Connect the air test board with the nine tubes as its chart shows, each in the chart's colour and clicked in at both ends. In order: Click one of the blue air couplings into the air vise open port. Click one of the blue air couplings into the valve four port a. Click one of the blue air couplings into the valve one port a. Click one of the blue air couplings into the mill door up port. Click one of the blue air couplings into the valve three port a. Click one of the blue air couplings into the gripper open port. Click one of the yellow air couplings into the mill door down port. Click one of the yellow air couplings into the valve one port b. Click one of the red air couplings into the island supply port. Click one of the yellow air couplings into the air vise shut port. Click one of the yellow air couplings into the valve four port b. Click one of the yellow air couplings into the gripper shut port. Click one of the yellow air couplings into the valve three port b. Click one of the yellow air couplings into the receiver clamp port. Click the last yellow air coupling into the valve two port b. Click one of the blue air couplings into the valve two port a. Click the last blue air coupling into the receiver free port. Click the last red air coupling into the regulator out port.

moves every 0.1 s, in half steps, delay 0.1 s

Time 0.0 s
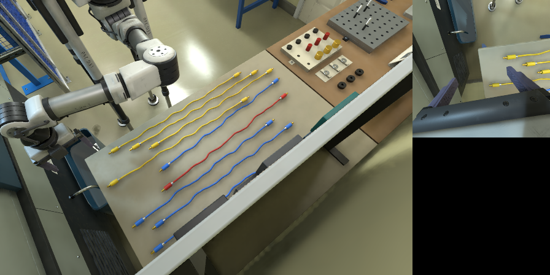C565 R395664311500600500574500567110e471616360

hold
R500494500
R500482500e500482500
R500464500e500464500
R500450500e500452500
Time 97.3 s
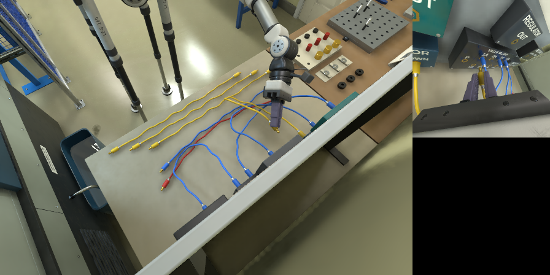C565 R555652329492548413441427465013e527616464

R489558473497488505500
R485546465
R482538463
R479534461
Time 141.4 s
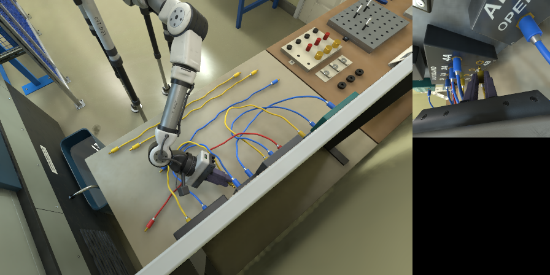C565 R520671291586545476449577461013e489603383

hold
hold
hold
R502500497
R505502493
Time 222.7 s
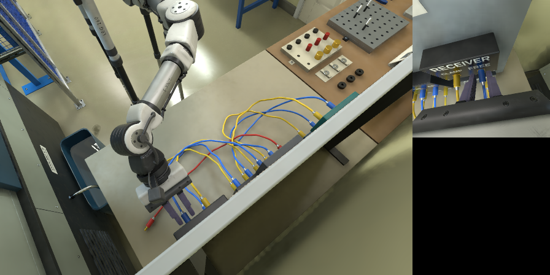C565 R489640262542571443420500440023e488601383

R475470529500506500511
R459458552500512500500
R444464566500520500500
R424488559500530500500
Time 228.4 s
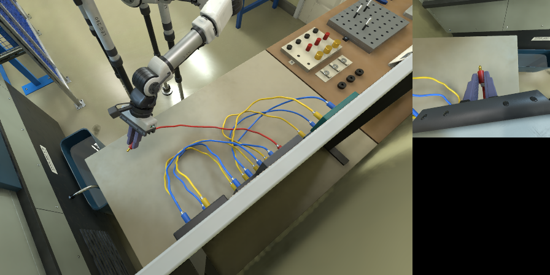C565 R439668325463581454423501564013e519604420

R539470595503516500500
R545470590503512500500
R554468584
R563466578502500501500
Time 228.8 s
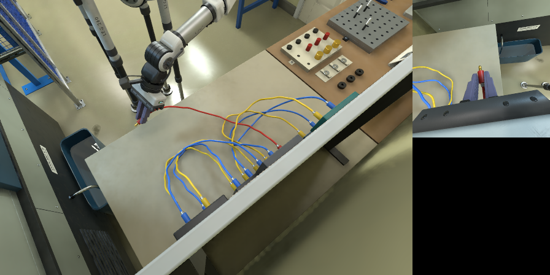C565 R446662345459582460431500572013e525602440

R574462566500492500500
R580460556500482500500
R586460541500472500500
R588462527502466501500
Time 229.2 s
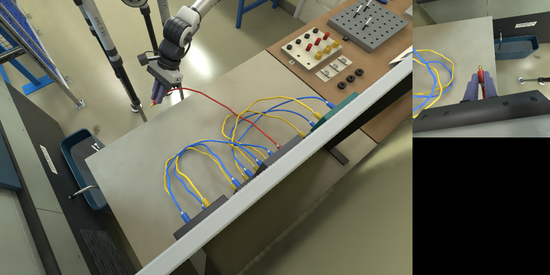C565 R461654359461582458427501568013e525602464

R588462517500464500500
R586462513500464500500
R583462504500464500500
R580466490497462500500
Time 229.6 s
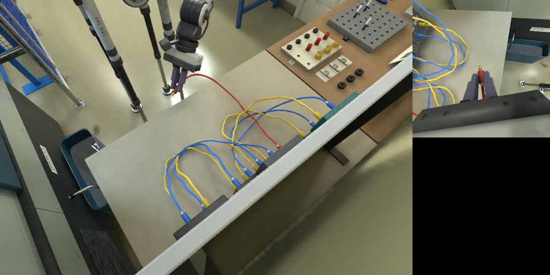C565 R479646364472582450412500548013e522597480

R578472469494460501500
R575476452494460501500e492456480
R571480437494460501500e499458460
R567482428493460500500e509486448
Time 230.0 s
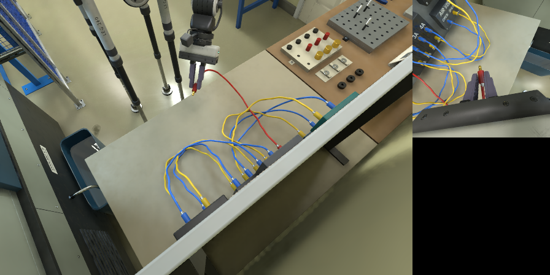C565 R494640359486580442403500523013e519591481

R565480424491460499500e512496440
R567476422491460499500e513500436
R565476424491458499500e511500432
R564482425491458499500e508498430
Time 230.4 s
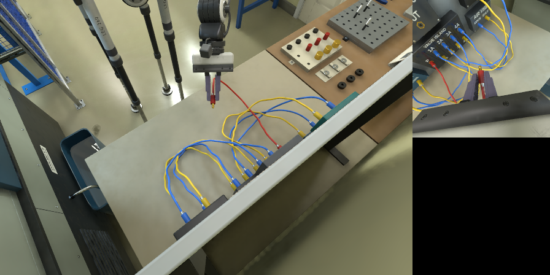C565 R508636343503577437400500495013e521588470

R563486427492460497500e503492426
R563484427492460497500e505510423
R563484427493458495500e502514416
R561484426493460495500
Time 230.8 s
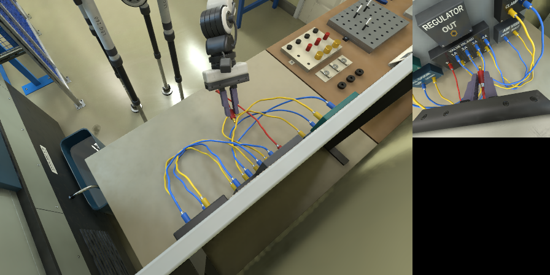C565 R521632328522574436406500467013e523589455

R564494423495464497500
R563506424497470498500
R551514438498480499500
R535512456500490497500
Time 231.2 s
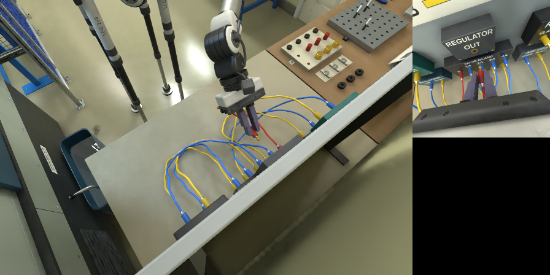C565 R534631313539571442417500444013e521590437

R519504477
hold
hold
hold
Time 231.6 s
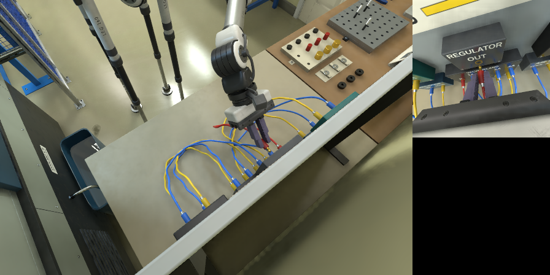C565 R539632307543571444420500440013e520592430

hold
hold
hold
hold
